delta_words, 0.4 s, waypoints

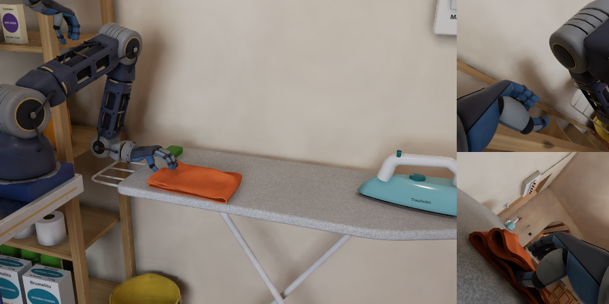R -182 550 1286, 67 70 -24, 66 -71 -25, 42, tips 13 13 104, 18 68 106, 3 68 106, -10 68 102. L -461 169 1367, 9 99 15, -50 17 -85, 30, tips 13 -18 104, 18 -60 105, 3 -61 105, -11 -61 103. Camera 1465, 0 36 93, 100 0 0

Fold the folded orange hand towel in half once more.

R left 25 up 8 away 8 open 3t499497501i500500500m500500500r500500500 L right 1 down 1 tipaway 1 close 1t500500500i500500500m500500500r500500500
